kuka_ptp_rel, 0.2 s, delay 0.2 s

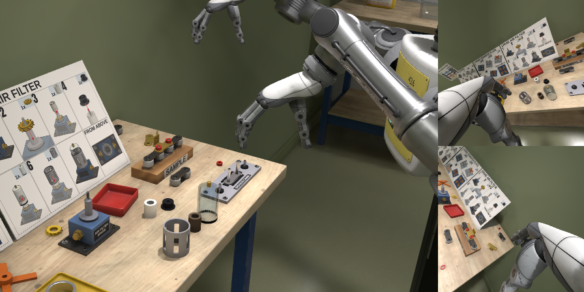R joints 75 71 -32 106 -104 99 -133, 578 -252 310, 0 0 -100, 100 0 0, 104, tips 9 -10 133, 25 112 135, 7 113 135, -11 113 131. L joints 57 87 -18 122 -95 92 -131, 480 304 276, 0 0 -100, -100 0 0, 104, tips 9 10 133, 25 -112 135, 6 -113 135, -11 -113 131. Torso joints 705. Base. Camera 632 1301 745, -4 -90 -44, -100 2 6

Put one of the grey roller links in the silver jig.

R: PTP_REL {A1 0.02, A2 0.04, A3 0.04, A4 0.10, A5 0.04, A6 0.04, A7 0.07}
L: PTP_REL {A1 -0.06, A2 0.10, A3 0.09, A4 0.08, A5 0.08, A6 -0.04, A7 0.03}
SET_base({forward 4.2, left -2.0, turn_left 5.90})
